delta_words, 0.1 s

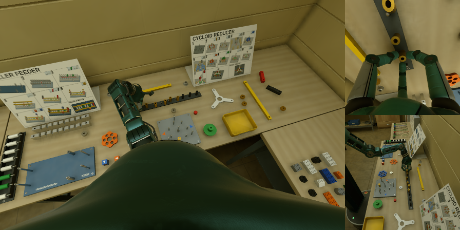R -199 746 469, 0 100 0, -51 0 -86, 22, tips 0 -19 152, 16 9 153, -18 10 152. Base. Camera 792, 0 88 48, 100 0 0

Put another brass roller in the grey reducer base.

R down 8 tipaway 0 close 9t500505500i495497500m504498500 B500500500
